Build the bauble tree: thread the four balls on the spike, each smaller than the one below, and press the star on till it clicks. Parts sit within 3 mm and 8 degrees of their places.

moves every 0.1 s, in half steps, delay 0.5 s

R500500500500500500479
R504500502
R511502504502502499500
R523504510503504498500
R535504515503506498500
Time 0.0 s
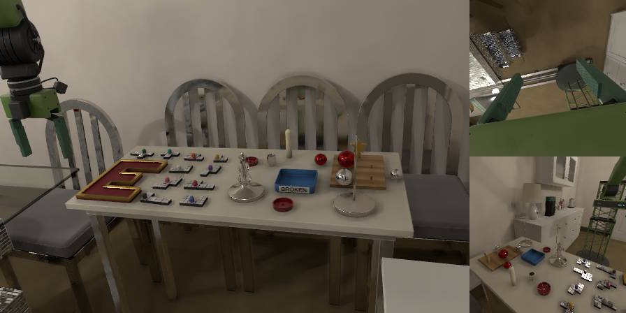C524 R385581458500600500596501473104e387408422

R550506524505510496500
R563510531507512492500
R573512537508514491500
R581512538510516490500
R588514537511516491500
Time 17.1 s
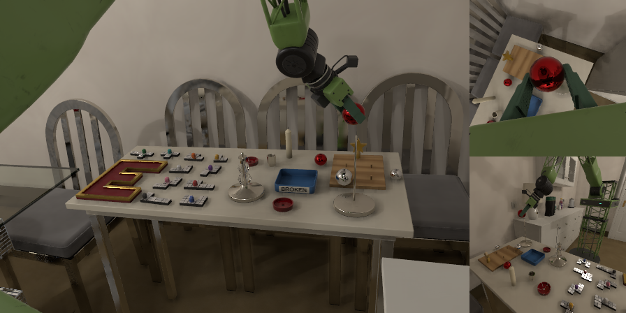C524 R571589489560577522534500406054e501443422

hold
R499504494
R500508490
R500506493
hold
R498500499
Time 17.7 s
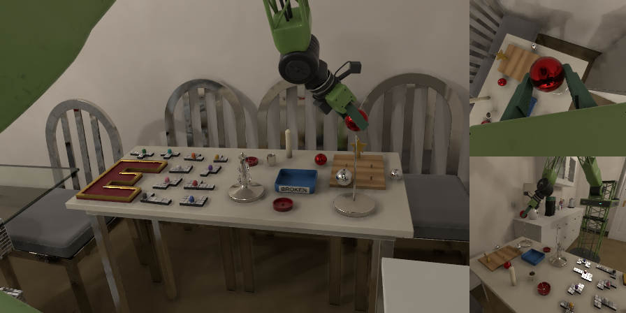C524 R571591486560577522534500406054e503443421

hold
hold
R500502500
R498504499
R498508499
R498512499
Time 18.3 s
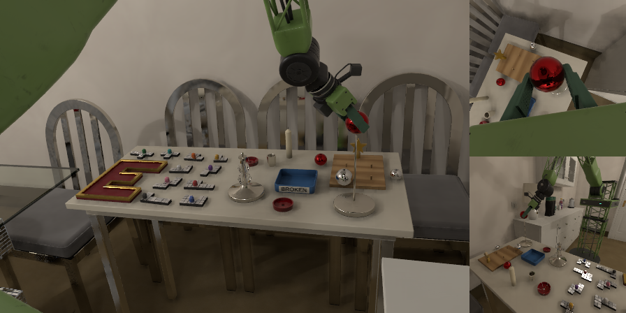C524 R571592484560577522534500406054e503443421

R500516500
R502516501
R502514501
R500514500
R500510500
R500506500
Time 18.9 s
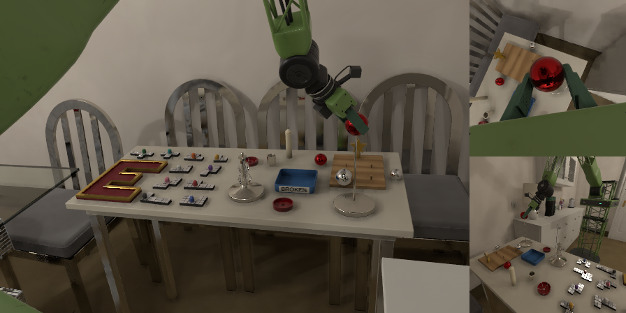C524 R571594484560577522534500406054e503445422

R500502497
hold
hold
R500500500
hold
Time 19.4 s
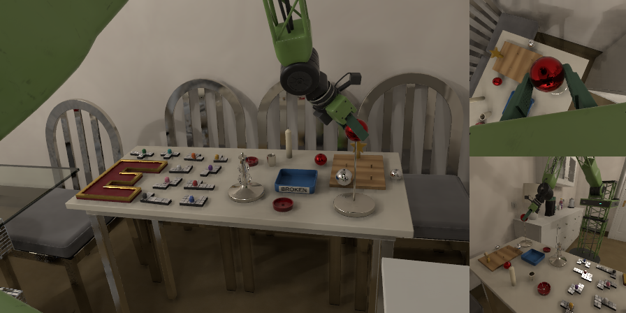C524 R571597484560577522534500406054e504447423

R500502500
R501506498
R501514498
R500520497
R500528497
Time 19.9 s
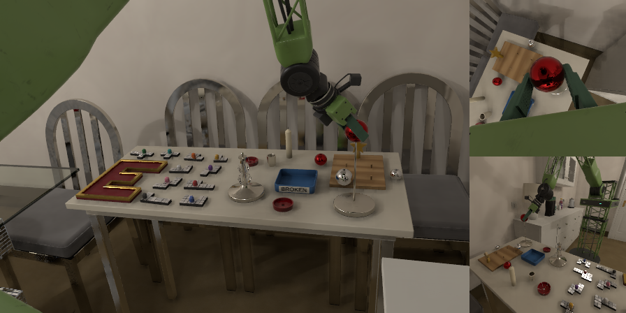C524 R571597484560577522534500406054e504447423

R501534498
R501538498
R501536498
R501536498
R501538498
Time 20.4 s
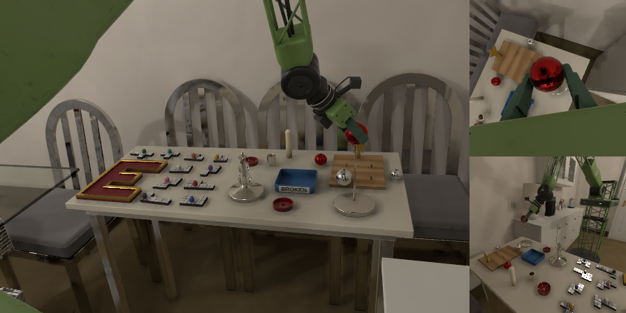C524 R571600484560577522534501406054e505450424

R503540500
R504540498
R502540497
R500538497
R498538496
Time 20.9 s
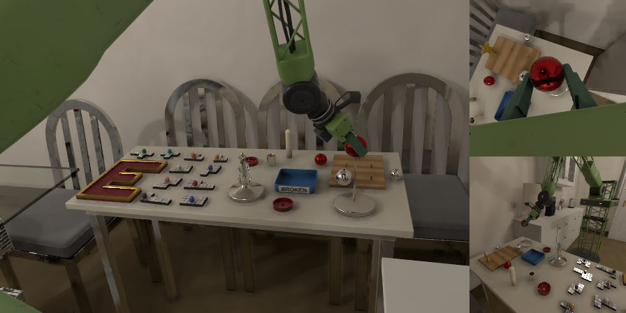C524 R571610484560577522534501406054e507458428

R498542496
R500542497
R501540498
R501542498
R501540498
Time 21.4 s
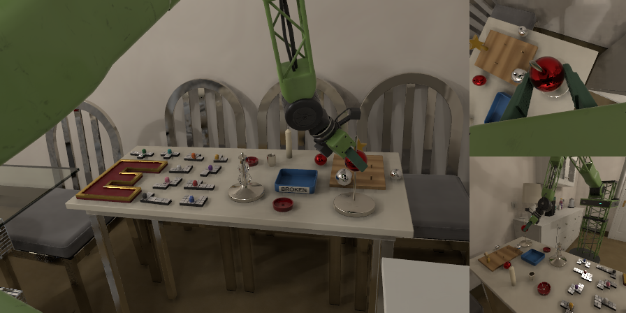C524 R571620484560577522534501406054e509466431

R501540498
R500540497
R498536499
R498532499
R500526500
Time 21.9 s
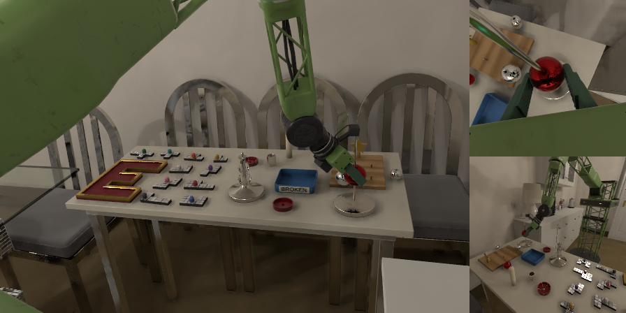C524 R571631484560577522534501406054e511475434

R500520500
R500512500
R500512500
hold
hold
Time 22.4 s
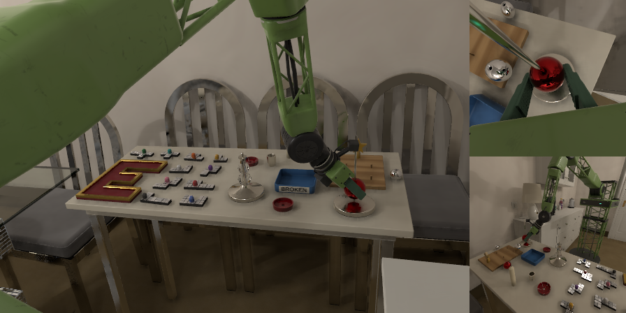C524 R571640484560577522534501406054e512483437

R500510500499500502519
R500508500
R500502500
R500490500
hold
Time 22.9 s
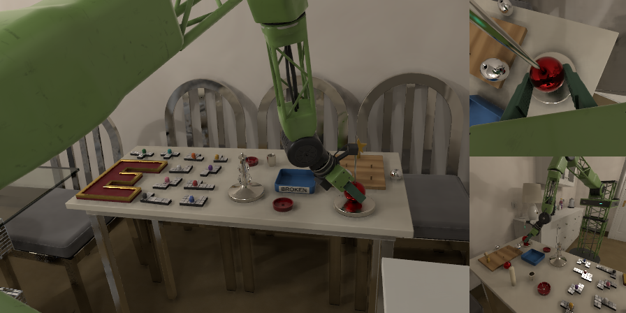C524 R571641484561576522533501406054e512484437

hold
hold
hold
R496496499
R491492498
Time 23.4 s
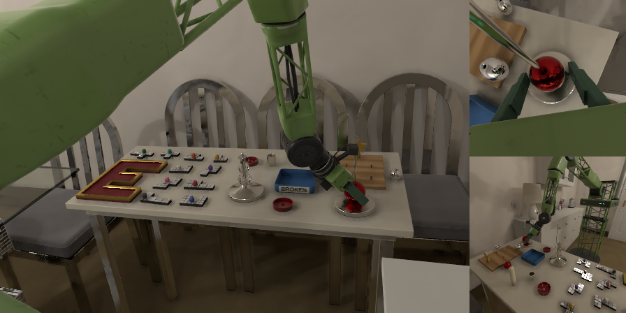C524 R571641484561576522533500406073e512484437

R487482498
R482474494
R473462490
R466454489
R460452490
R460450497499498502500
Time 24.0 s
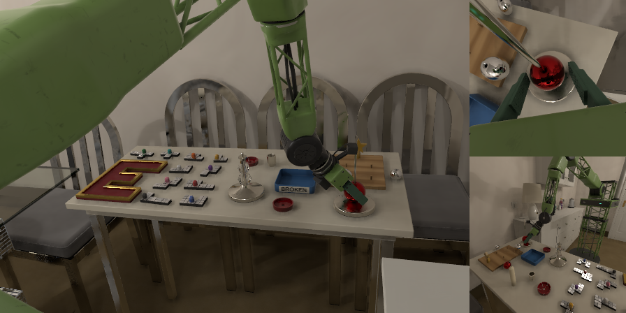C524 R570640484561576522533500406073e511482437

R466456519499496502500
R474466545500494500500
R482486564500494500500
R490496573500494500500
R497504570500494500500
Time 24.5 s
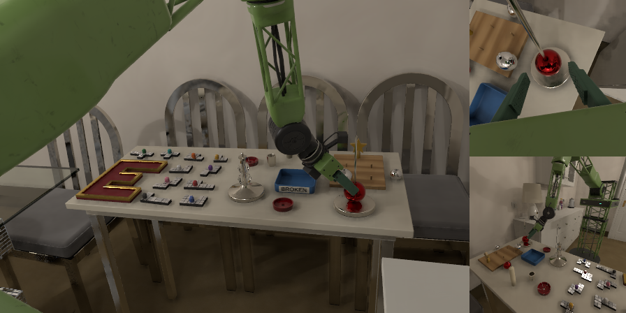C524 R561629481561576522534500406073e504469436

R504510568500494500500
R516520559
R528532549500496500500
R535542534
R536544522
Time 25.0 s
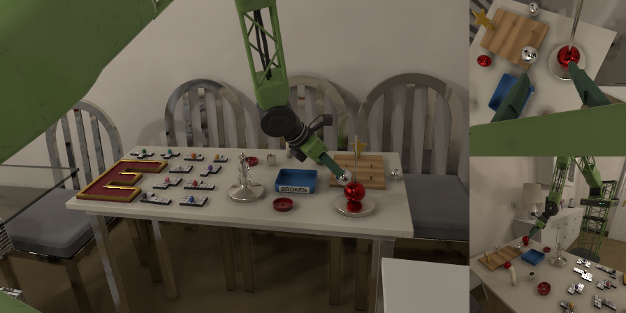C524 R556623496559577525539500408073e498469439

R529538514
R523530510
R514522505
R509514502
R504506501
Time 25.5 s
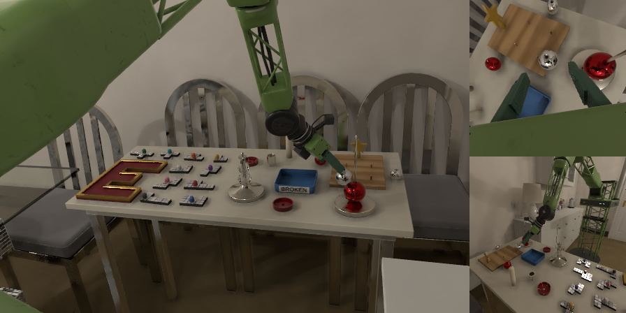C524 R562631509558577526541500409073e501482442

hold
hold
R500500500
R502502501500500500489
R510512503
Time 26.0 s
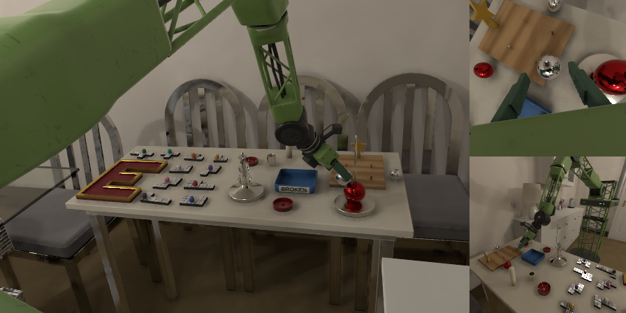C524 R567637510558577527542500409073e504488443

R518522503
R522526504
R521522506
R512514504
hold
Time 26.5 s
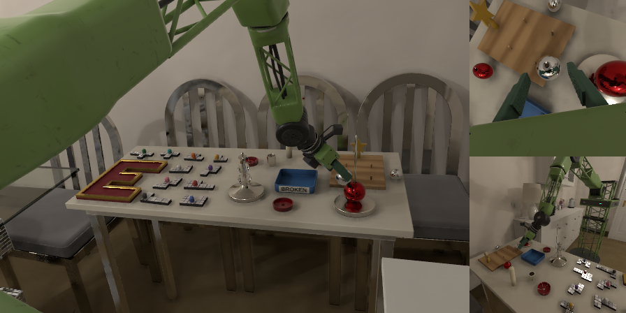C524 R568639511558577527542500409062e504489443

R502500501
hold
hold
R499502502
hold
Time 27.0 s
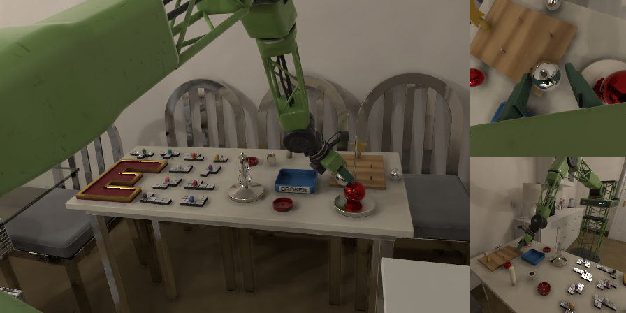C524 R572643512558577527542500409062e507495443

R500502503
hold
R500500500
hold
R500500500500500500481
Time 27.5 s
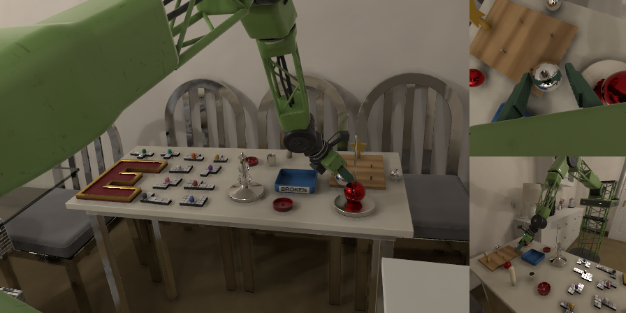C524 R572643512558577527542500409062e507495443

hold
hold
hold
hold
hold
R500500500500500500494
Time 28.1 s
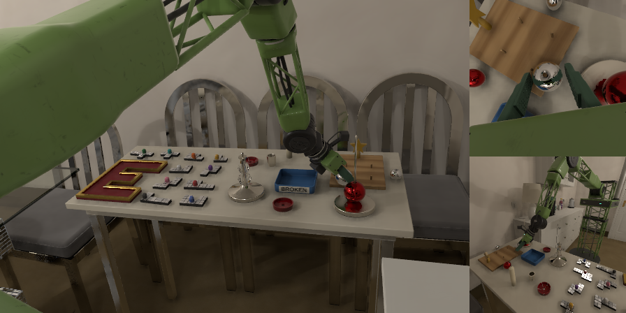C524 R572643512558577527542500409049e507495443

hold
hold
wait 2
R501494498
R501488498
R500476500
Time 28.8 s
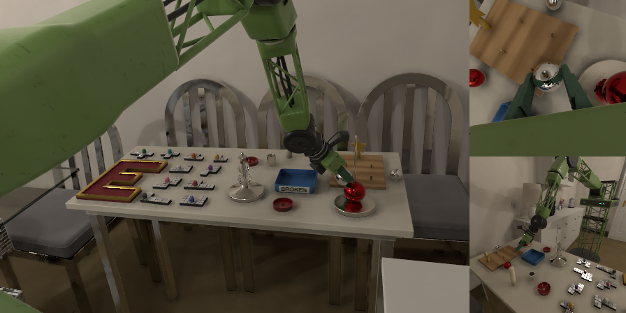C524 R572643512558577527542500409047e507495443

R500466500
R500450500
R501436498
R500422497500502500500
R500412497
R500410500500504500500
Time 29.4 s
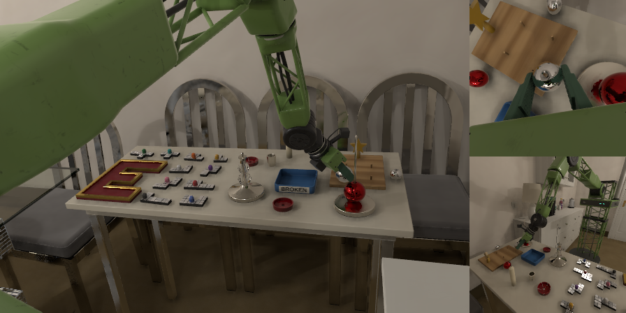C524 R572639512558577527542500409047e507491442

R501412498
R501412498500504500500
R499410494500506500500
R497412490499506502500
R499416482499504502500
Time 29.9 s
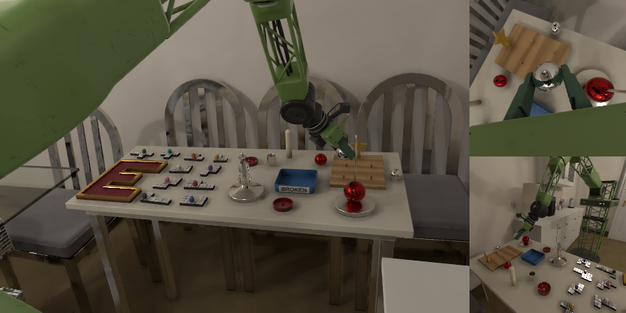C524 R572618511559577526540500408047e504474438

R502428464500504500500
R502444444500506500500
R501466428
R500484420498504499500
R499500422
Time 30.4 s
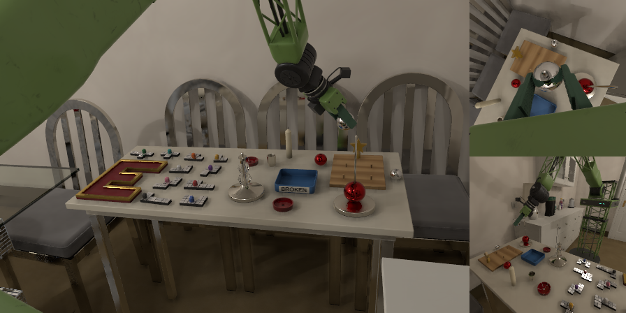C524 R572595509559577524537500407047e500456431

R496510432
R496518452
R498524473
R499526492
R500518497
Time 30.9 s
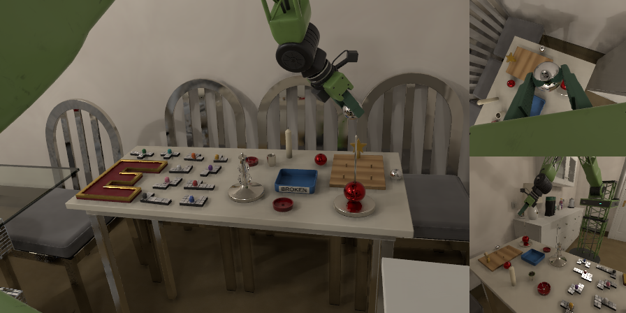C524 R572586491561576522533500406047e501442422

hold
R500502500
hold
hold
R500502503
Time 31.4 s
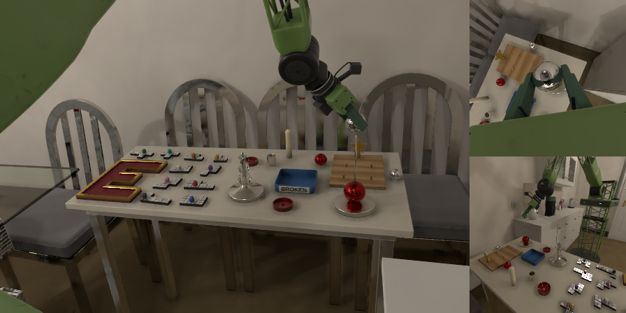C524 R571591484561577521533500406047e503443421

R500504503
R502508501
R502510501
R502512501
R499514502
R498516499
R498516499
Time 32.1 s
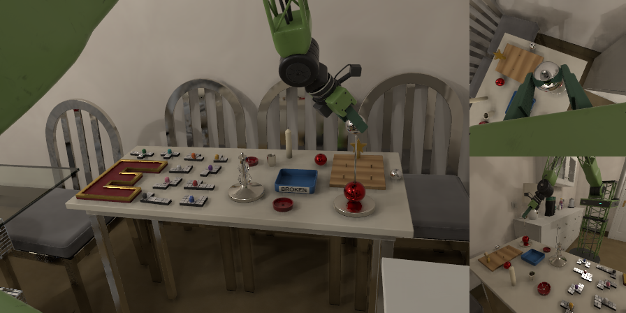C524 R571593484561577521533500406047e503444421

R498514499
R500510500
R500508500
R500506500
R498504499
